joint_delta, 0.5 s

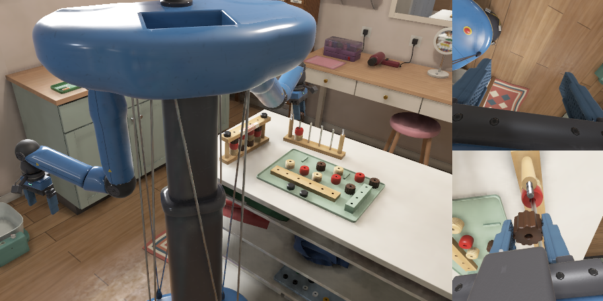R joints 39 45 54 -11 -102 -80, 518 -617 951, -15 -12 -98, 64 -77 0, 39. L joints 62 -9 118 0 -109 -102, 220 471 864, 0 0 -100, 64 77 0, 94. Torso joints 721. Base. Camera -1007 152 1768, 82 -23 -52, -26 -97 2

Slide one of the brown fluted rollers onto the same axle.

R503530443501529503490 B500500500
